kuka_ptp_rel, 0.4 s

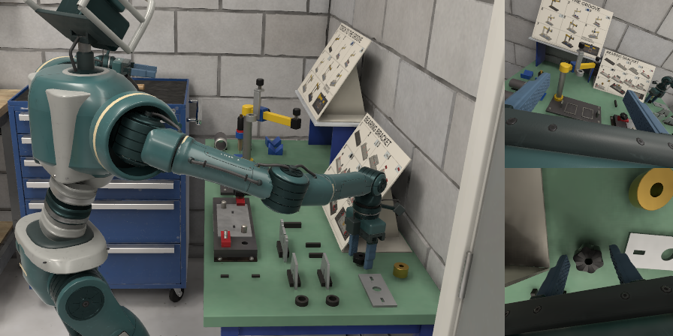R joints 68 43 -76 54 -102 80 23, 566 -392 21, -1 0 -100, -22 -98 0, 60. L joints -2 37 56 126 -85 77 -19, 386 400 357, 87 -48 -12, -47 -88 8, 110. Torso joints 416. Base. Camera -418 -1258 750, 55 75 -36, 82 -58 4

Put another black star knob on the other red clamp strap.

R: PTP_REL {A1 -0.01, A2 -0.01, A3 -0.01, A4 -0.05, A5 0.00, A6 -0.01, A7 -0.03}
R: GRIP(21.9)
